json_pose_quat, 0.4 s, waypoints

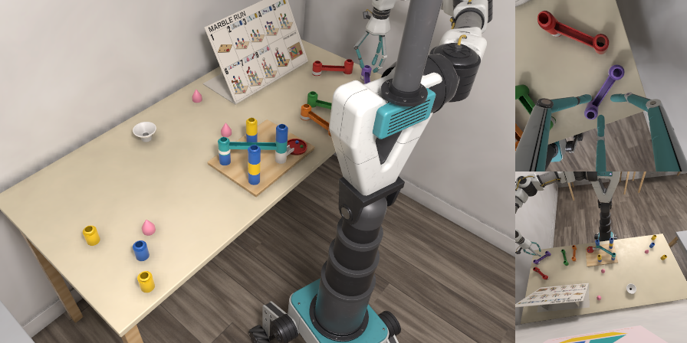R 587 -537 864, -1 1 -100, -58 -82 0, 44, tips 0 -28 200, 24 14 199, -25 14 200. Base. Camera -526 632 1873, 60 -36 -71, -51 -86 0
{"arm": {"position": [0.587, -0.537, 0.864], "rotation": [0.003, -0.953, 0.302, 0.005], "gripper": 0.044, "thumb": [0.000, -0.028, 0.200], "index": [0.024, 0.014, 0.199], "middle": [-0.025, 0.014, 0.200]}, "base": [0.000, 0.000, 0.000]}

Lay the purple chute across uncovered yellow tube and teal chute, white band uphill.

{"arm": {"position": [0.591, -0.548, 0.847], "rotation": [0.001, -0.951, 0.309, -0.003], "gripper": 0.043}}
